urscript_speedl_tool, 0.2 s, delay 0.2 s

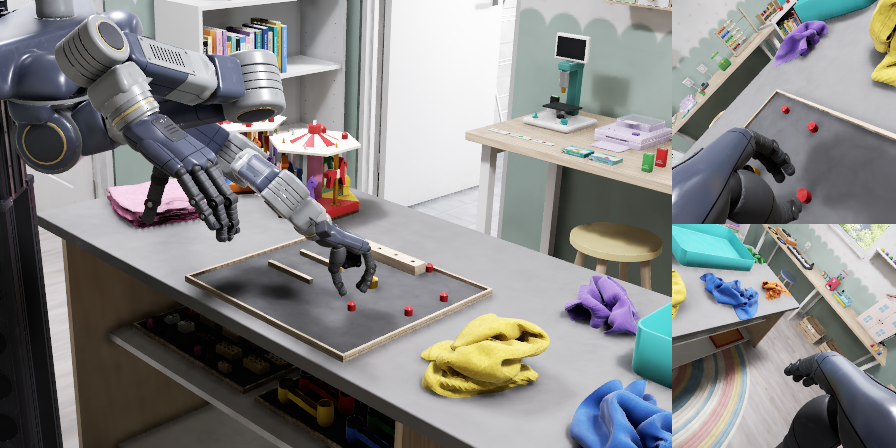R -175 430 1146, 1 100 0, 93 -2 -37, 96, tips 15 -12 123, 21 106 124, 4 106 125, -13 107 122, -28 104 102. L 46 761 1690, 8 100 4, -91 9 -41, 23, tips 15 -27 125, 24 -65 125, 7 -66 126, -10 -40 66, -21 -39 60. Base. Camera 816, 1 35 94, 100 -2 0

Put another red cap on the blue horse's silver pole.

speedl(in_tool([0.000, 0.000, 0.000, 0.00, 0.00, 0.00]), a=5) # right
rq_move(0) # right
set_thumb([0.000, 0.000, 0.000]) # right
set_index([0.000, 0.000, 0.000]) # right
set_middle([0.000, 0.000, 0.000]) # right
set_ring([0.000, 0.000, 0.000]) # right
set_little([0.000, 0.000, 0.000]) # right
speedl(in_tool([-0.002, 0.012, 0.089, 0.00, 0.00, 0.00]), a=5) # left
rq_move(208) # left
set_thumb([-0.001, -0.028, 0.000]) # left
set_index([0.000, 0.015, 0.005]) # left
set_middle([0.000, 0.024, 0.002]) # left
set_ring([0.000, 0.000, 0.000]) # left
set_little([0.000, 0.000, 0.000]) # left
set_base([0.000, 0.000, 0.00])
